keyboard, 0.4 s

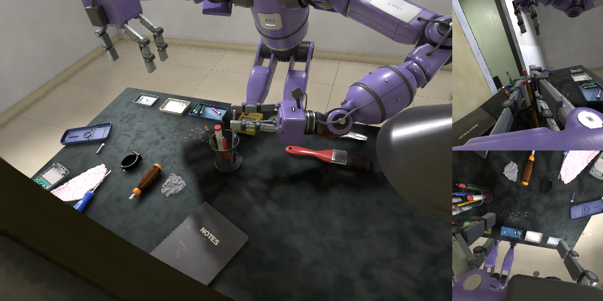R -266 304 607, 0 100 0, -91 0 40, 128. L -22 450 516, -99 -9 7, 7 8 99, 21. Camera 592, -9 73 67, 99 12 0

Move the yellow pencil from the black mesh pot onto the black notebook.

L> x14
